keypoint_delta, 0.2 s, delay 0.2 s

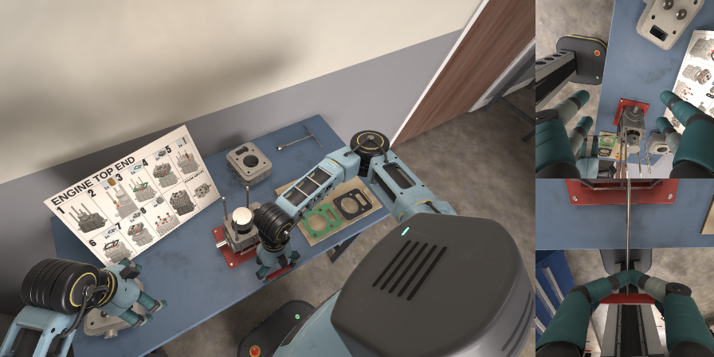R 63 779 210, 9 98 -16, 88 0 48, 0, tips 19 1 125, 19 9 128, -19 45 131, -19 -40 131. L -230 640 115, 15 98 14, -69 0 73, 82, tips 19 49 131, 19 -49 131, -19 -49 131, -19 49 131. Base. Camera 923, 5 84 54, 100 -6 0

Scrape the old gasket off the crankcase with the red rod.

R485503497503500496503500496t500527478i500457455m500432463r500563462 L500500500497500504503500497t500500500i500500500m500500500r500500500 B500500500
